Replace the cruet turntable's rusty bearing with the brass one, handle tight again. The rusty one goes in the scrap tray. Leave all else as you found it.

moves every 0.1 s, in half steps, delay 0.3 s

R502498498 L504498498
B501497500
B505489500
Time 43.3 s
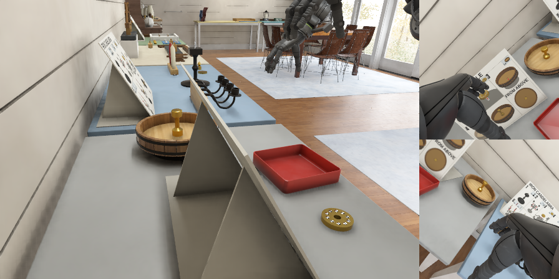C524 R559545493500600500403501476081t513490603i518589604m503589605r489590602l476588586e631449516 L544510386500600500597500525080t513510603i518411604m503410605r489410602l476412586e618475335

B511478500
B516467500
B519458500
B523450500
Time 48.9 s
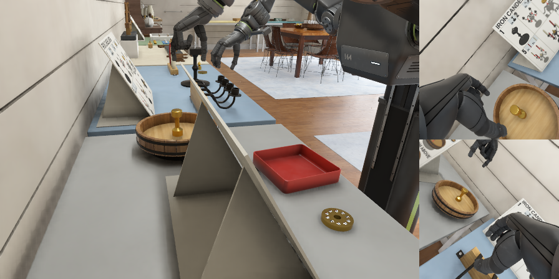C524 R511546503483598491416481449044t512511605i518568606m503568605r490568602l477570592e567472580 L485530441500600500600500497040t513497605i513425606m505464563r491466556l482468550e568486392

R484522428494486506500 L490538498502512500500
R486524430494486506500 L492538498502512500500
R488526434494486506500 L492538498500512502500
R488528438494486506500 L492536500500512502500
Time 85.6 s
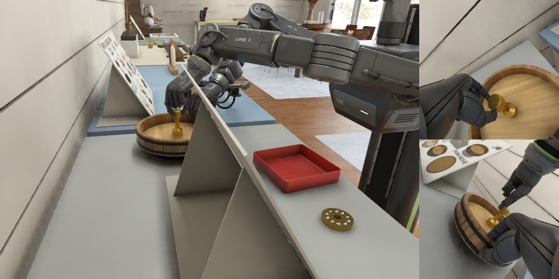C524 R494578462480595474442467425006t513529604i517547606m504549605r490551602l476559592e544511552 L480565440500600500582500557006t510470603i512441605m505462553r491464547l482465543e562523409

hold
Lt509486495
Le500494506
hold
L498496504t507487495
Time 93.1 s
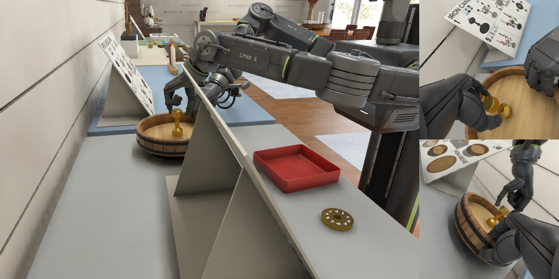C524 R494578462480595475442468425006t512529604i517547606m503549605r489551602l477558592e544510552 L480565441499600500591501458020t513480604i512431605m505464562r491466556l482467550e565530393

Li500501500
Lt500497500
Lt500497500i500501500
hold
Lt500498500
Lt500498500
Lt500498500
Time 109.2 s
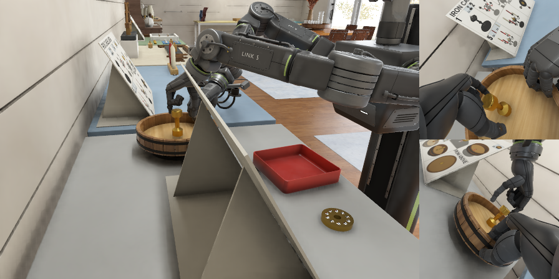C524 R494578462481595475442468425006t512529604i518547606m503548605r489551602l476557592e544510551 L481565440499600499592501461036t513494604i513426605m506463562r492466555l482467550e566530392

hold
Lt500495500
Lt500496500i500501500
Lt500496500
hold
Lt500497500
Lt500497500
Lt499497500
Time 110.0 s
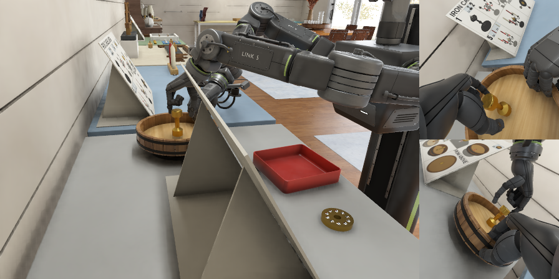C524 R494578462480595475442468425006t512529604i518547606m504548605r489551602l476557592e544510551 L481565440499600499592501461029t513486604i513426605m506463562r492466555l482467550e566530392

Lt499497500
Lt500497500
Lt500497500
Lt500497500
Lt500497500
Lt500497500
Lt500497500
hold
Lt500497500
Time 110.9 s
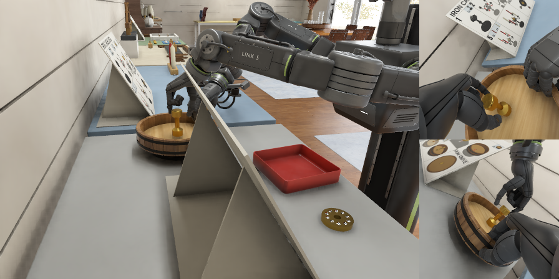C524 R494578462480595475442468425006t512529604i518547606m504548605r489551602l476557592e544510551 L481565440499600499592501461022t513479604i513426605m506463562r492466555l482467550e566530392

Lt500497500
hold
Lt500498500
Lt500498500
hold
Lt500498500
Lt500497500
hold
Lt500497500
Lt499497500
hold
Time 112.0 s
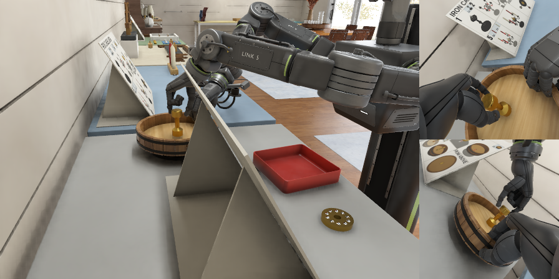C524 R494578462480595475442468425006t512529604i518547606m504548605r489551602l476557592e544510551 L481565440499600499592501461014t513471604i513426605m506463562r492466555l482467550e566530392

Lt500497500
Rt502516495r501499500l501497499 Lt500497500
Lt500497500
Lt500497500
Rt502516494l500499500 Lt500497500
Lt500498499i500505501
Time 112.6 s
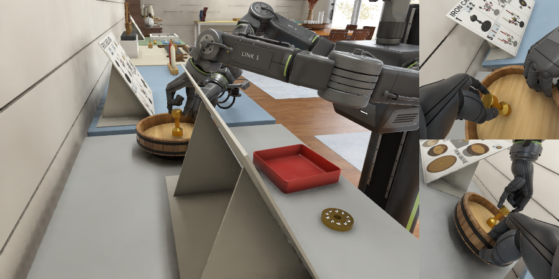C524 R494578462481595475442468425006t513529605i518547606m504548605r490551602l477557591e544510551 L481565440499600499592501461009t513467605i513426605m506463562r492466555l482467550e566530392

Lt501493497i501510500m500500498r500500498l500500498
Lm500500497
Lr500500498l501500498
Li500509500m500500497r500500498l501499498
Lr500500498
Li500510500m500500497r500500498l500500498
Lt501493497r500500498l500500498
Lm500500498r500500498
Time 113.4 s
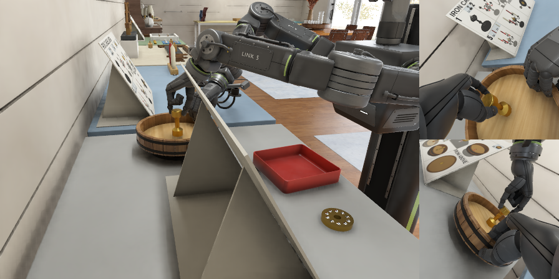C524 R494578462480595475442468425006t513529604i518547606m504548605r490551602l477558592e544510551 L481565440499600499592501461007t513465604i513427605m506463558r492466552l483466547e566530392

Lt501492497i501511500m500500498r500500498l500500498
Lm500500498r500499498
Lm500500498l500499498
Rl499499500 Lt501491497m500499498r500499498
Li501512499
Lr500499499
Lt501491496
Lt501489495i500514499
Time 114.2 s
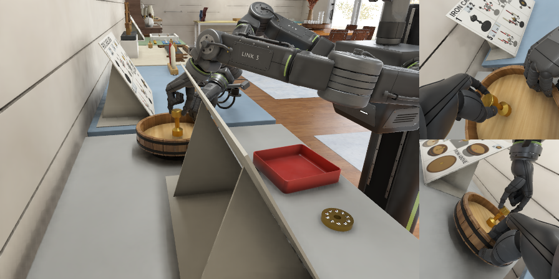C524 R494578462480595475442468425006t513529604i518547606m504548605r490551602l477558592e544510551 L481565441499600499592501461007t513465604i513428605m506462553r492464547l482465543e566530392

hold
Li501515499
Lt501488495i501515499
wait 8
L502498500500486500500
L502498500500460500500
L502498500500438500500
L502498500500424500500
L502496498500420500500
L502496498498418502500
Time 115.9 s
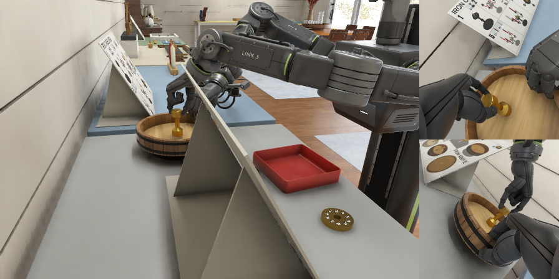C524 R494578462480595475442468425006t513529604i518547606m504549605r490551602l477558592e544510551 L481565441499600499597500477007t511465603i514428605m506462553r492464547l482465543e566528393

L502496500498418502500t504490496i500513499
L504498502498418500500t503494498i499507500
L502498504500418500500t503492498i499507500
L502496504500432500500t503490497i500507500
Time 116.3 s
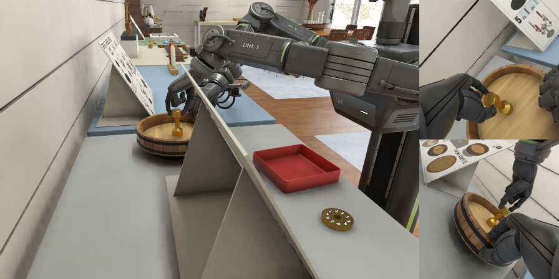C524 R494578462480595475442468425006t513529604i518547606m504548605r490551602l477558592e544510551 L481565441500600499599500517006t512465603i513430605m506462553r492464547l482465543e564525399

L500496502500456502500t503488495i501507499
Lt504487494i501508499
Lt505486494
hold
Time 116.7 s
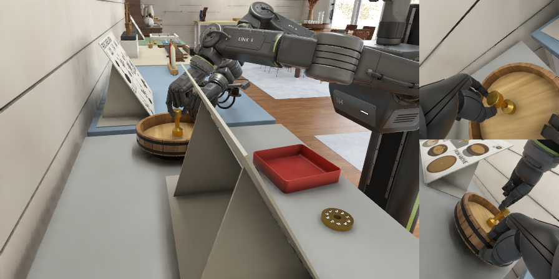C524 R494578462480595475442468425006t513529604i518547606m504549605r490551602l477558592e544510551 L481565441501600499583500556004t511465604i512434606m506462553r492464547l482465543e562521409

hold
L502498500500500500500
hold
hold
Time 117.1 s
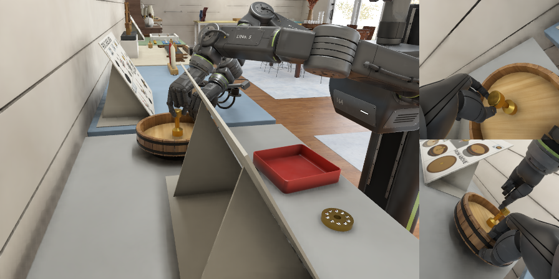C524 R494578462480595475442468425006t513529604i518547606m504548605r490551602l477558592e544510551 L481565441500600499579501561002t511464603i513436605m506462553r492464547l482465543e562521410

L502496502e500492506
L500496502
Lt506483494i501509498
L500496504e502492510
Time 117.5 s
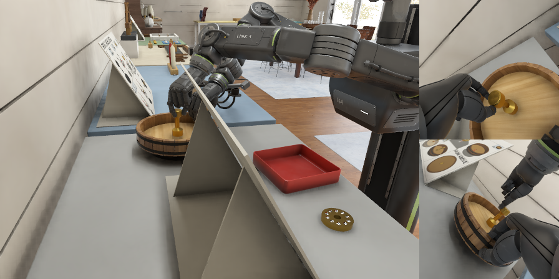C524 R494578462480595475442468425006t513529604i518547606m504548605r490551602l477558592e544510551 L481565440500600499579501562001t511463603i513437605m506462553r492464547l482465543e562520410

L500494502i501508499
R502500500500500500500 L502500500500500500500e498504502
L500500502
hold
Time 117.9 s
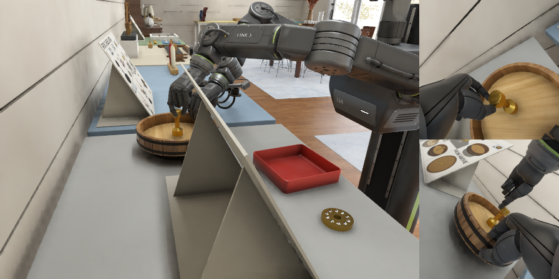C524 R494578461480595475442468425006t513529604i518547606m504548605r490551602l477558592e544510551 L482564440500600499579501562000t511461604i512438605m506462553r492464547l482465543e563518411

hold
hold
hold
hold
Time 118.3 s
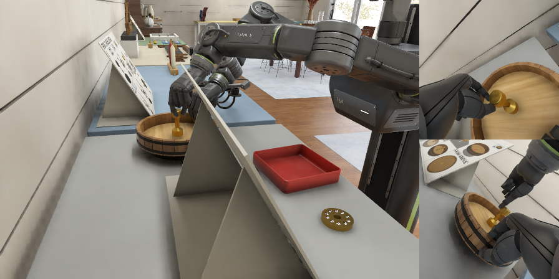C524 R495578461481595475442469425006t513529604i518547606m504548605r490551602l477558592e544510551 L482564440500600498578501562000t511460603i512439605m506462553r492464547l482465543e563519411

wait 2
L498500504t503488495i502508499
L498500504502504500500
L502500502
L504500504t504488496i502511497
hold
L504500506500502500500
L504500506i501509498
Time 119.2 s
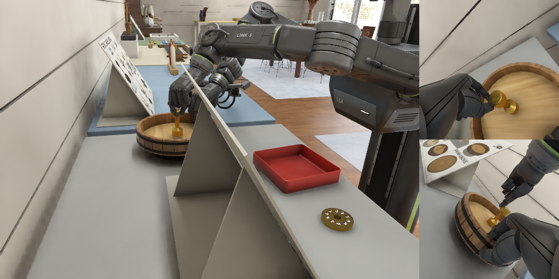C524 R495578461481595475442469425006t513529604i518547606m504548605r490551602l477558592e544510551 L482564440500600499579501562000t511456602i513441605m506462552r492464547l482465543e563519410

Lt503491496
hold
hold
L502498500500500500500t502495498i501507499
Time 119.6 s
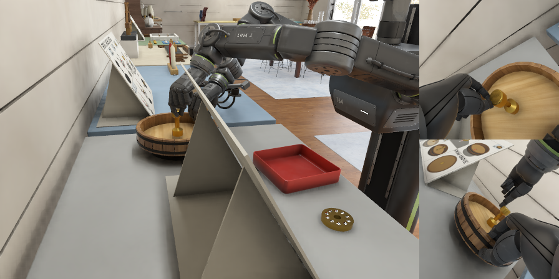C524 R494578461481595475442469425006t513529604i518547606m504548605r490551602l477558592e544510551 L482564440500600499578501562000t512453602i513442604m506461553r492464547l482465543e563519410

Lt501512503i500499500m500502503r500501503l501501502
Lt501533504i500489501m500502507l500501504
Lt501537503i500485501m500502508r500501505l500501506
Lt500532499i500486500m500501507l500501505
Lt500516498i500494500
Lr500500502
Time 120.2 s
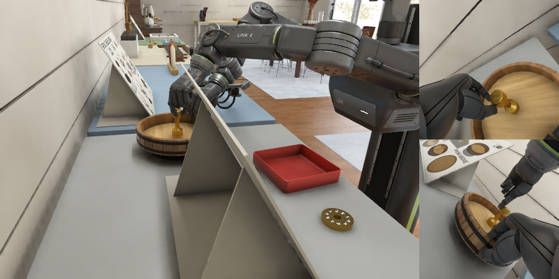C524 R494578462481595475442468425006t513529604i518547606m504548605r490551602l477558592e544510551 L482564440499600498578501562018t513479606i513433605m506463559r492465551l482466547e563519410

Ll500500501
Lr500500502
R502498500
Lr500501501
Rt501515495i499489496l501498500
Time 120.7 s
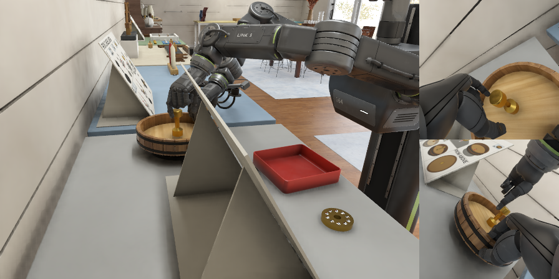C524 R494578462481595475442469425006t513529604i518547606m504548605r490551602l477558592e544510551 L482564440500600499578501562037t513495604i513427605m506464563r492466555l482467550e563519410

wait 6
Rl499499499
R502498500
hold
hold
L502500500500512500500
L502500502500536500500
L502500502500560500500
L502498502500574500500
L502498502502580500500
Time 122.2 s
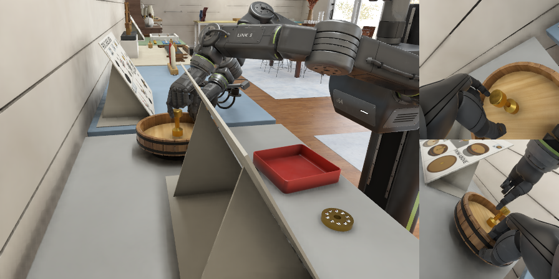C524 R494578462481595475442469425006t513529604i517547606m504548605r490551602l477558591e544510551 L482565440500600498580501559037t513495604i513427605m506464563r492466555l482467550e563519408

L502498502502582500500
L502498502502582502500
L502498502502582502500
L502498502502582502500
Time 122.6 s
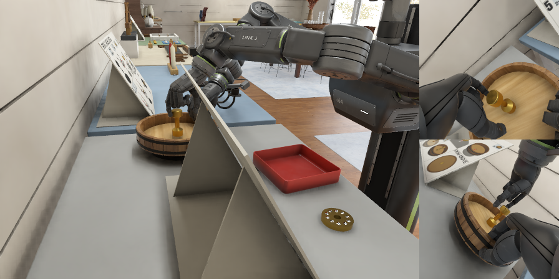C524 R494578462481595475442469425006t513529604i517547606m504548605r490551602l477558591e544510551 L482565440500600498597501523037t513495604i513427605m506464563r492466555l482467550e565521398

L502498500500570502500i500503500
L502498500500546502500
L502498500i500503500
Li501503500
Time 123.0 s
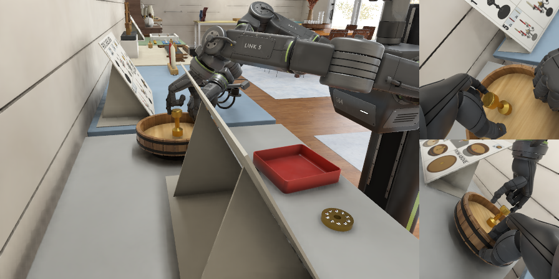C524 R494578462481595475442469425006t513529604i517547606m504548605r490551602l477558591e544510551 L482565441499600499597501477038t513495604i512425605m506464563r492466555l482467550e566526392

Li501503500
Rt502516495r499498499l498499500
hold
hold
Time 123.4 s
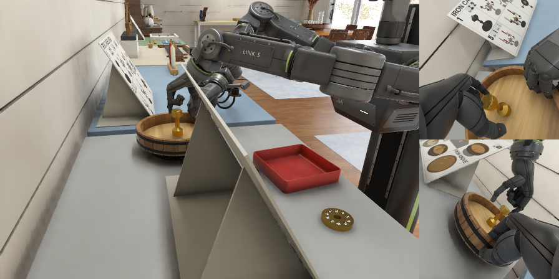C524 R494578462481595475442469425006t513529604i517547606m504548605r490551602l477558591e544510551 L481564441498600499593501463037t513495604i513427605m506464563r492466555l482467550e566528392

Lt500494500i500502500
Li500501500
Lt500494500
Lt500495500
hold
Lt500497500
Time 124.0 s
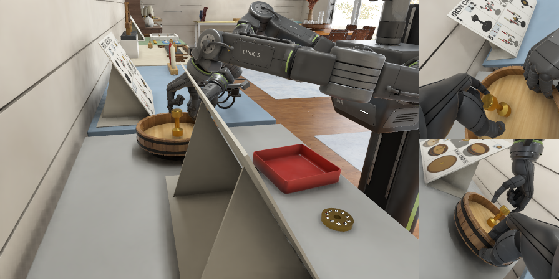C524 R494578462481595475442469425006t513529605i517547606m504548605r489551602l476558591e544510551 L481565441498600499593501463032t513490604i513426605m506464563r492466555l482467550e566528392

Lt500497500
hold
Lt500497500
hold
Rm499496498r500499500l500498500 Lt500498500
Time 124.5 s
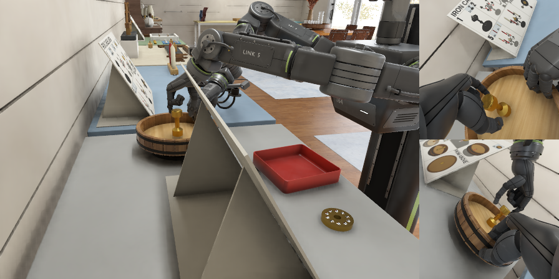C524 R494578462481595475442469425006t513529605i517547606m504548605r489551602l476558591e544510551 L481565441498600499593501463026t513483604i513426605m506464563r492466555l482467550e566528392

Lt500498500
Lt500498500
hold
Rt501516494m501497499r501498499 Lt500498500
Lt499498500
hold
Lt500498500
hold
Lt500498500
hold
Lt500498500
hold
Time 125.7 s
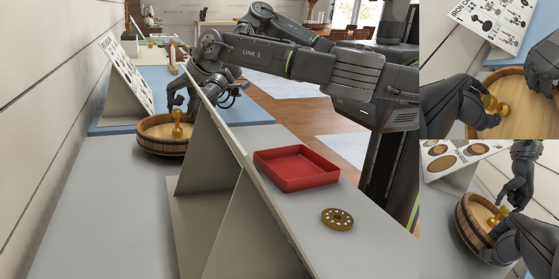C524 R494578462481595475442469425006t513529604i517547606m503548605r490551602l476558591e544510551 L481565441498600499593501463019t513477604i513426605m506464563r492466555l482467550e566528392

Lt500498500
hold
Lt500498500
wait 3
Lt500499500
hold
hold
Li500506501m500500499
Lt500495498i500511500m500500498r500500498l500500498
Lt501490496i501516499m500500497
Lt501490496i501517498m500500497r500500497l501500498
Lt500493498m500500497l501500498
Rm500496498r500499500 L504498498m500500497r500500498
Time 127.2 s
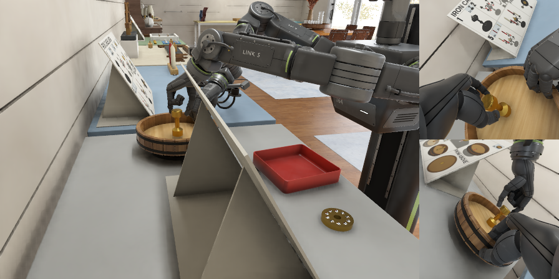C524 R494578462481595475442469425006t513529604i517547606m503548605r490551602l476558591e544510551 L481564441498600499593501463012t513471603i513428605m506464561r492466554l482467549e566528392

Lr500500498l500500498
Lm500500497r500500498l500500498
Lr500500498
L504498498m500500498r500500498l500500498
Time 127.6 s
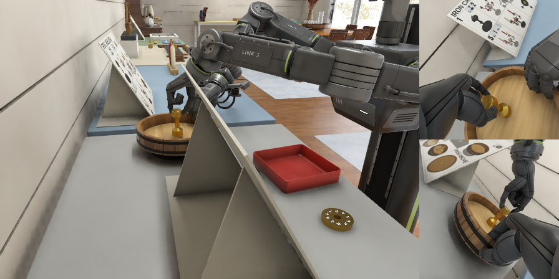C524 R494578462481595475442469425006t513529604i517547606m503548605r490551602l476558591e544510551 L481564441498600499593501463007t514467602i513430605m506463557r492467551l483467547e566528392

L502498498m500500498
Lm500499498r499499499l500499499
Ll500499499
Lr500499499
Lr500499499l500499499
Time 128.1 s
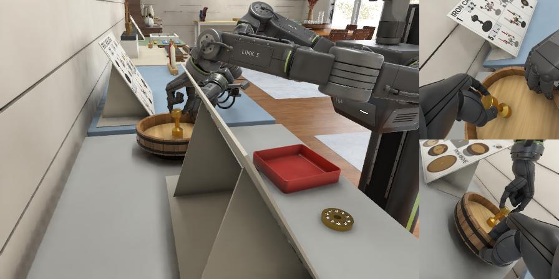C524 R494578462481595475442469425006t513529604i517547606m503548605r490551603l476558591e544510551 L481564441498600499593501463008t514467602i513431605m506463553r492466548l482466544e566528392

hold
Lr500499499
L502498500
hold
hold
L504500498t500492497i501516498r500499500
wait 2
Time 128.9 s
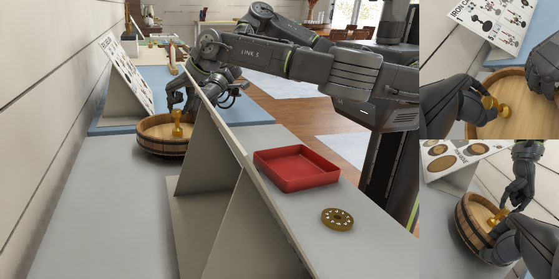C524 R494578462481595475442469425006t513529604i517547606m503548605r490551603l476558591e544510551 L481564441498600499593501463008t513468602i512432605m506462553r492464547l482465543e566528393

L502498498
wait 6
L502498500500488500500
L502500498500464500500
L502500498500440500500
L502498496500426500500
L502498494500418500500
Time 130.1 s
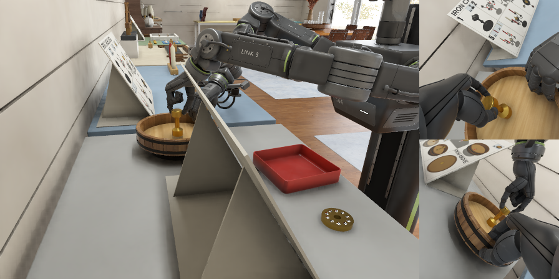C524 R494578462481595475442469425006t513529604i517547606m503548605r490551603l476558591e544510551 L480565442499600499596501473008t513468602i513432605m506462553r492464547l482465543e566527393

L502498490500416502500t503491497
L500498490500416502500
L500498492498416502500
L498498496498416500500
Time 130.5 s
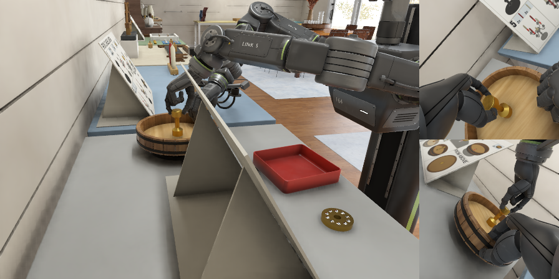C524 R494578462481595475442469425006t513529604i517547606m503548605r490551603l476558591e544510551 L480564442499600499599501511009t512469603i514432605m506462553r492464547l482465543e565524398

L498498498498428500500i501509499
L500498498500454500500t502487496i501508499
L500498498i501506499
L500498498500492502500t504486495
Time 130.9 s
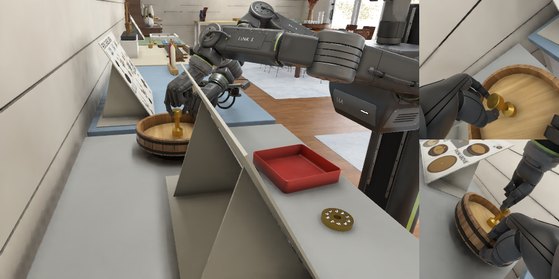C524 R494578461481595475442469425006t513529604i517547606m503548605r490551603l476558591e544510551 L480564441500600499584501554008t513471603i513438605m506462553r492464547l482465543e562522409

hold
hold
hold
L502500500
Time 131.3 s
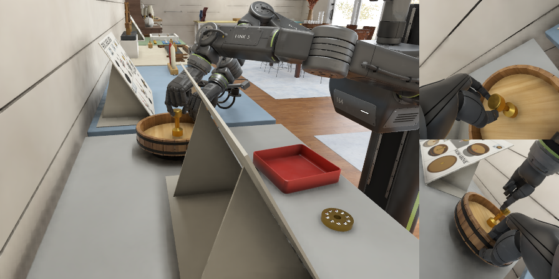C524 R494578462481595475442469425006t513529604i517547606m503548605r490551603l476558591e544510551 L480564441499600499578501562008t512471604i513438605m506462553r492464547l482465543e562521412

L502498500
Lt505486495
L500496498t505485494e502492506
L500494498
L500494500t505486495
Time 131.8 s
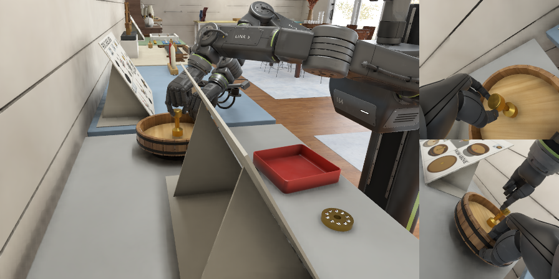C524 R494578462481595475442469425006t513529604i517547606m503548605r490551603l476558591e544510551 L480564441499600499578501562008t512471603i513438605m506462553r492464547l482465543e562521412

R502500500500500500500 L502500500i500505499
hold
Lt504485494
L500498500
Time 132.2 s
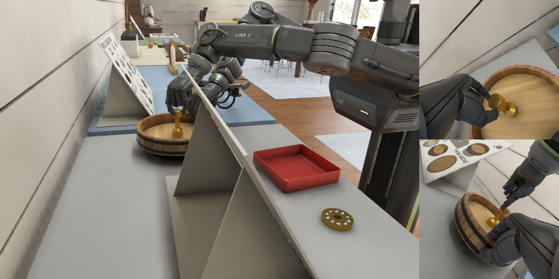C524 R494578462481595475442469425006t513529604i517547606m503548605r490551603l476558591e544510551 L480564441499600499578501562008t513471603i513438605m506462553r492464547l482465543e562520412

hold
Lt504487495
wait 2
Lt504486495
Lt501490497i502508499
Rt501515495i500488495r499498499l500499500
hold
L504500500t501486496i501511498
R502498500
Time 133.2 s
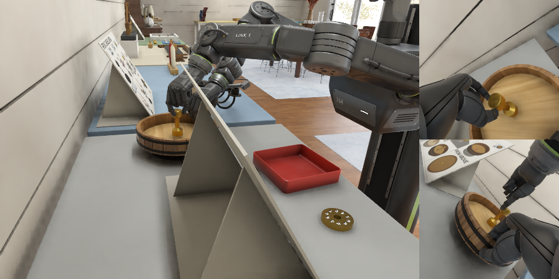C524 R494578462481595475442469425006t513529604i518547606m503548605r489551602l477558591e544509551 L480564440499600499578501562007t512470604i513439605m506462553r492464547l482465543e562520412

Ri499489496 Lt502486496i501511498
L502498502t503486496i502511498
Lt504487496i502511498
hold
Lt504487495i501512497
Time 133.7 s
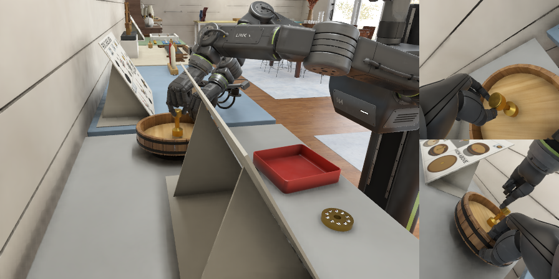C524 R494578461481595475442469425006t513529605i519547606m503548605r489551602l477557591e544509551 L480564440499600499578502562002t510466603i513441605m506462553r492464547l482465543e562519411

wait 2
Lt503493498i501507499
Lt501500500i501500500
Lt501501500i501499500
Lt501502500i501498500
Lt501502500i500498500
Lt501503500i500498500
Lt502514500i500492500m500501503r500500501l500501502
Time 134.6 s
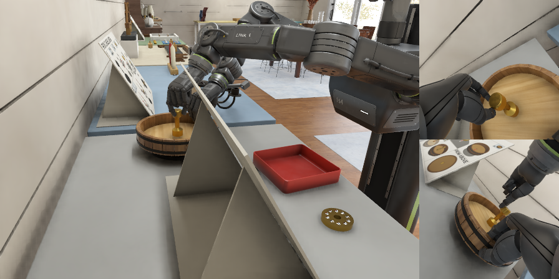C524 R494578461481595475442469425006t513529605i519547606m503548605r488551602l477557591e544509551 L480564440499600499578502562004t508467603i513439605m506462553r492464547l482465543e562519411

Lt504526500i500484500m500500505r500500503l500502504
Lt503525500i500483500m500500505r500501503l500501503
Lt502514500i500492500m500500505r500502505
Li500501500m500500504r500501503l500500501
